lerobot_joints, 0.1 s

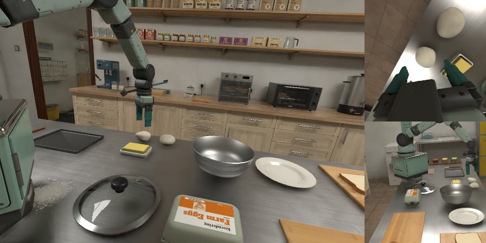R joints -29 57 2 83 -3 40 32, 488 251 99, 0 0 -100, 0 -100 0, 94. Camera 177 -503 353, 56 78 -29, 83 -56 8
{"j1.pos": -28.6, "j2.pos": 57.1, "j3.pos": 2.1, "j4.pos": 83.2, "j5.pos": -2.7, "j6.pos": 39.7, "j7.pos": 31.8, "grip.pos": 100}

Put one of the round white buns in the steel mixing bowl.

{"j1.pos": -28.6, "j2.pos": 61.1, "j3.pos": 1.9, "j4.pos": 81.8, "j5.pos": -2.8, "j6.pos": 37.1, "j7.pos": 31.7, "grip.pos": 100}
